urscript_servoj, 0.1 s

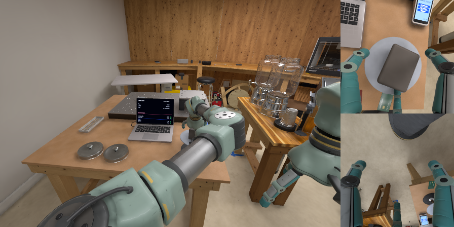R joints 107 3 -84 86 -115 121 134, 447 68 297, 0 0 -100, 0 100 0, 142, tips 0 -82 147, 71 41 147, -71 41 147. L joints 95 1 103 68 -64 -66 118, 632 561 148, 38 28 -88, 92 -16 35, 132, tips 0 75 147, 65 -37 147, -63 -36 147. Torso joints 308. Camera 82 75 622, 54 71 -45, 80 -60 0
servoj([1.8625, 0.0460, -1.4635, 1.4974, -2.0129, 2.1129, 2.3328]) # right
rq_move(0) # right
set_thumb([0.000, -0.082, 0.147]) # right
set_index([0.071, 0.041, 0.147]) # right
set_middle([-0.071, 0.041, 0.147]) # right
servoj([1.6514, 0.0141, 1.7953, 1.1842, -1.1204, -1.1461, 2.0602]) # left
rq_move(18) # left
set_thumb([0.000, 0.075, 0.147]) # left
set_index([0.065, -0.037, 0.147]) # left
set_middle([-0.063, -0.036, 0.147]) # left
set_torso([0.308])

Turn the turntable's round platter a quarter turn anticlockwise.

servoj([1.6455, 0.0130, 1.7991, 1.1598, -1.1750, -1.1240, 2.2832]) # left
rq_move(13) # left
set_thumb([0.000, 0.076, 0.147]) # left
set_index([0.064, -0.037, 0.146]) # left
set_middle([-0.067, -0.038, 0.146]) # left
